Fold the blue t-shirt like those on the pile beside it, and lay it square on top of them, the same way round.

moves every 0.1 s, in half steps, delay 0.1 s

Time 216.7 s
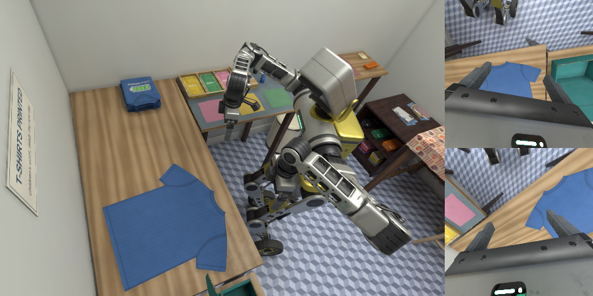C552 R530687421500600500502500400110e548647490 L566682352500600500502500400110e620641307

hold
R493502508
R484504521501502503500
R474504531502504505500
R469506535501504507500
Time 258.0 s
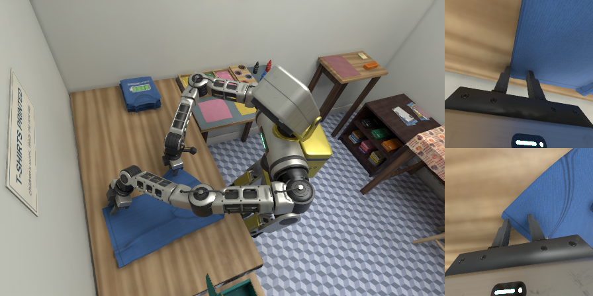C552 R479757411499600500547501412036e499683477 L424756360458588477547499412033e511691344

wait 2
R501504498498500499497 L501506498503500499497
R502504497498500499492 L503506495503500499492
R503504495 L503506495
R505504496501500498496 L503506495500500500497
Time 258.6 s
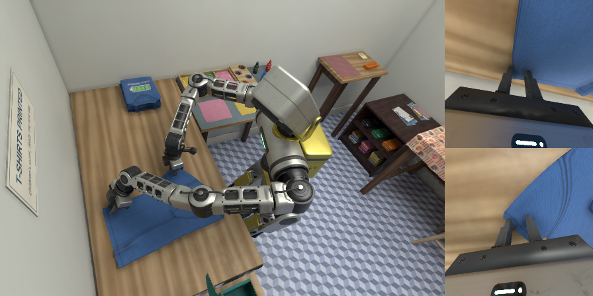C552 R479757410499600500547500412028e499683477 L424756359458588478547500412025e511690343

R506504494 L504506493
R504504493500500500494 L505506491500498500495
R503504495 L505506491
R503504495500500500495 L504506493501500498495
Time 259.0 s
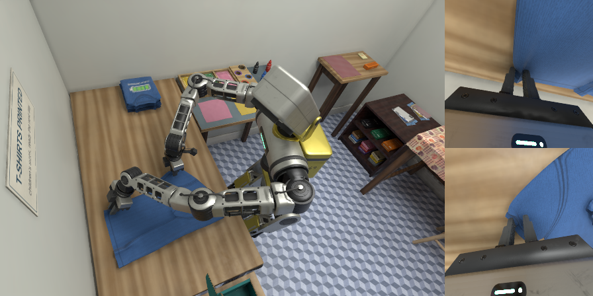C552 R480757409499600500547500412018e499683476 L425756358458588478547500412017e511690340

R504504493 L504506493
R504506493501500498496 L502506492501500498497
R506504494 L502506492
R505504496 L502506492
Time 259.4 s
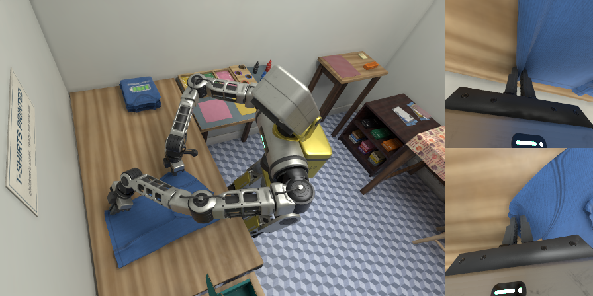C552 R480757408499600500547501412009e498683475 L425756357458588478547500412008e511690338

R502504497
hold
hold
R500504500498500499497 L502506497498498499497
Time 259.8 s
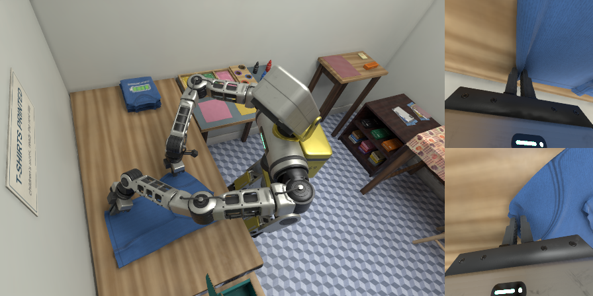C552 R481757407499600501547501412009e498683474 L425756357458588478547501412008e511690337

hold
hold
R500504500500500500503 L501506498501500498503
hold
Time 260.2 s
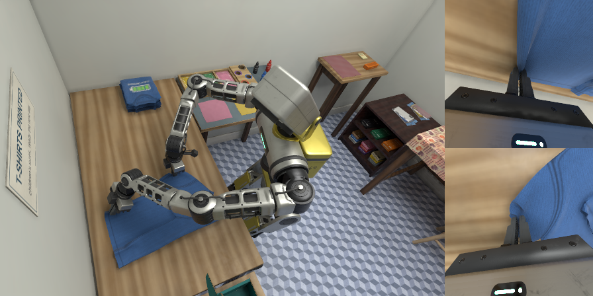C552 R481757407500600500547500412006e498683475 L425756357458588478547500412005e511690338

R502504501500500500495
hold
hold
R500504500501500498500
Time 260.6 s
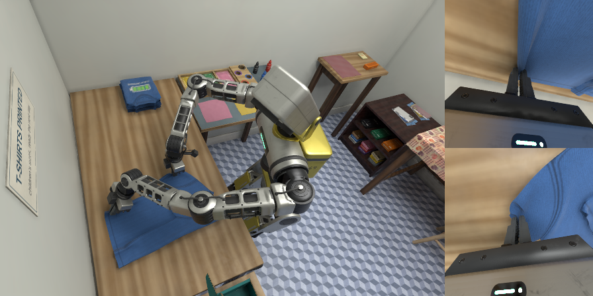C552 R481757407499600500547500412004e498683475 L425756357459588478547500412005e511690338

hold
hold
L501506498500500500495
hold
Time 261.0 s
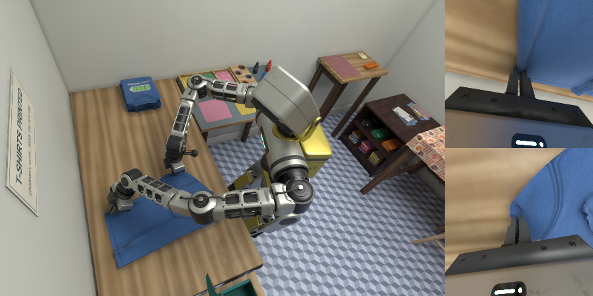C552 R481757407500600500547500412004e498683475 L425756357459588478547500412005e511690338

hold
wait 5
R502496497 L501504498
R504486493501500503500 L502500497503502499500
R506476490 L503496495506504501500
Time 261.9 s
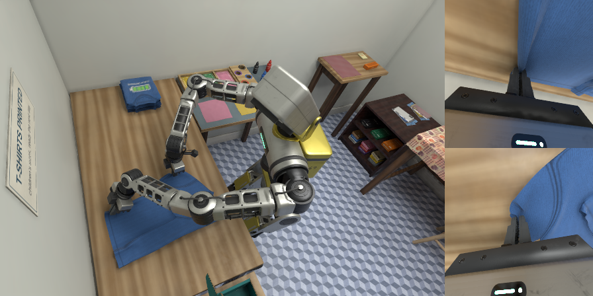C552 R481756407500600500547500412004e498683474 L425756357458588478547500412004e511690337

R507472488503500504500 L502492492506504501500
R506470485 L501488494506502501500
R509470484503500504500 L503488495508504502500e505502471
R511468481503500504500 L502488492508504502500e508504465
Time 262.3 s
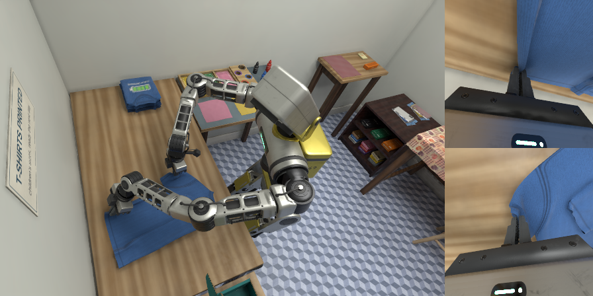C552 R483750404497600501547503412004e497680473 L426754355457589483545505411004e512689332

R510466478502500505500 L503490490508504502500
R511466476503500504500 L505488491508504502500
R512464475503500504500 L506486490508504502500
R517466470503500504500 L507488488510504503500
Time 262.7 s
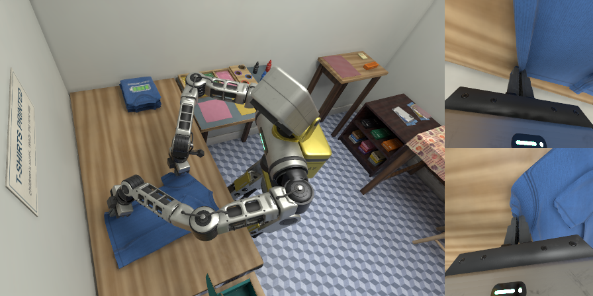C552 R485743399494600503547506412004e496677469 L427751353455589490542511410004e513689324

R518468467502502505500 L505488487510506503500
R520470463502500505500 L506490485510506503500
R520472463503500506500e496476461 L508490486510504503500
R520476461503500506500e497478455 L509492484510504503500
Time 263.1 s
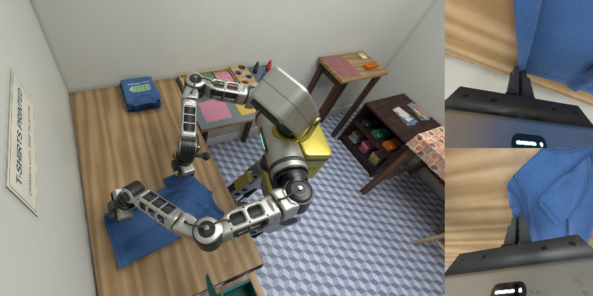C552 R489736392490599504547509412004e495673462 L428749350453588498538518409004e516689317

R522480457502500505500e499484452 L509494484510506503500
R524486456502500505500 L510498483510506503500
R524490456502502505500 L510494483511506504500
R524494456503502506500 L510496483511504504500
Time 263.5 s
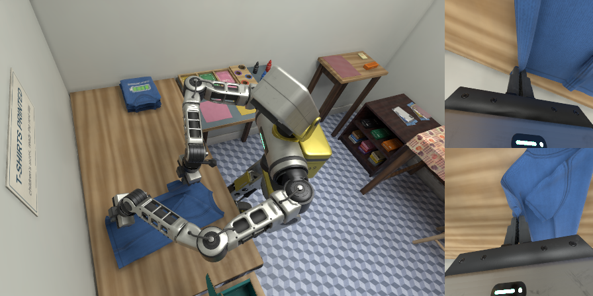C552 R494732383485599506546512412004e495669452 L430748347450587506534526410004e519689309

R523498455503500506500 L510500483511504501500
R523504455502500505500 L510502483511506501500
R522510457502500505500 L510502483511506504500
R522516460502500505500 L509504484511504504500
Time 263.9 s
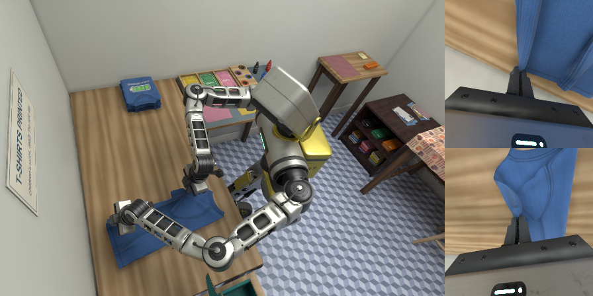C552 R499732373481598508545516412004e497668440 L433747343449585515530534411004e524690303

R521518462502500505500 L508506486510504503500
R518522464502500505500 L509506489510504503500
R517524466502500505500 L507506488510504503500
R517526469502502505500 L505508487510504503500
